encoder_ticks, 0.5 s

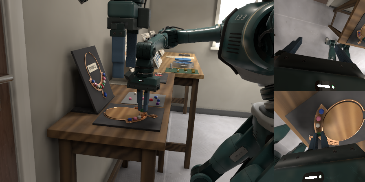R joints 83 4 -95 85 83 -84 7, 421 61 47, -1 0 -100, 97 -26 -1, 11. L joints -21 116 27 95 115 -91 17, 412 435 263, 0 0 -100, 0 -100 0, 110. Torso joints 355. Base. Camera 309 927 349, 15 -95 -26, -99 -17 4
2987,2094,971,3012,2996,1089,2122,11,1806,3372,2353,3134,3352,1016,2237,110,355,0,0,2048

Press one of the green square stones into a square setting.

2981,2081,968,2997,2992,1091,2117,7,1806,3372,2353,3134,3352,1016,2236,110,355,0,0,2048
